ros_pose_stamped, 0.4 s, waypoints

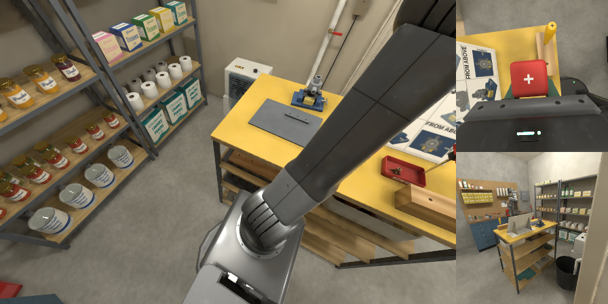R 447 -388 1158, -2 -41 -91, -100 5 0, 42. Base. Head 29 54. Camera -105 33 1518, 51 28 -81, 48 -88 0
pose: {position: {x: 0.4470, y: -0.3883, z: 1.1580}, orientation: {x: 0.676, y: -0.707, z: 0.143, w: 0.151}}
gripper: {position: 0.0418}
base: {forward: 0.0000, left: 0.0000, turn_left: 0.000}
head: {pan: 0.500, tilt: 0.950}

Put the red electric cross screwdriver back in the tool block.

pose: {position: {x: 0.4344, y: -0.3948, z: 1.1571}, orientation: {x: 0.676, y: -0.707, z: 0.144, w: 0.152}}
gripper: {position: 0.0290}
base: {forward: 0.0000, left: 0.0001, turn_left: 0.000}
head: {pan: 0.498, tilt: 0.948}
